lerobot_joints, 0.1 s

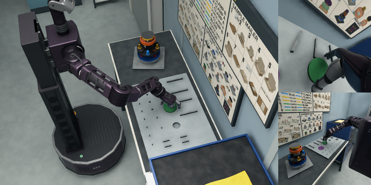R joints 91 63 -121 102 -141 55 -84, 510 -342 47, 0 0 -100, 86 -51 0, 81, tips 13 -11 103, 20 89 104, 5 89 106, -8 34 55, -18 33 50. Torso joints 597. Base. Camera 131 -1399 1577, 12 61 -78, 96 -28 -7
{"j1.pos": 90.6, "j2.pos": 63.3, "j3.pos": -121.4, "j4.pos": 102.2, "j5.pos": -140.9, "j6.pos": 55.4, "j7.pos": -84.3, "grip.pos": 100, "thumb_x.pos": 12.5, "thumb_y.pos": -10.5, "thumb_z.pos": 103.1, "index_x.pos": 20.4, "index_y.pos": 89.1, "index_z.pos": 104.3, "middle_x.pos": 5.5, "middle_y.pos": 89.3, "middle_z.pos": 105.6, "ring_x.pos": -8.4, "ring_y.pos": 34.0, "ring_z.pos": 55.5, "little_x.pos": -17.7, "little_y.pos": 32.6, "little_z.pos": 49.9, "t1.pos": 597.3, "forward.pos": 0.0, "left.pos": 0.0, "turn_left.pos": 0.0}

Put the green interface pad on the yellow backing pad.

{"j1.pos": 89.1, "j2.pos": 62.7, "j3.pos": -121.3, "j4.pos": 101.4, "j5.pos": -142.2, "j6.pos": 54.7, "j7.pos": -83.1, "grip.pos": 100, "thumb_x.pos": 12.6, "thumb_y.pos": -10.5, "thumb_z.pos": 103.2, "index_x.pos": 20.3, "index_y.pos": 89.1, "index_z.pos": 104.5, "middle_x.pos": 5.4, "middle_y.pos": 89.4, "middle_z.pos": 105.6, "ring_x.pos": -8.4, "ring_y.pos": 33.4, "ring_z.pos": 55.4, "little_x.pos": -17.5, "little_y.pos": 32.5, "little_z.pos": 49.8, "t1.pos": 597.3, "forward.pos": 0.0, "left.pos": 0.0, "turn_left.pos": 0.0}
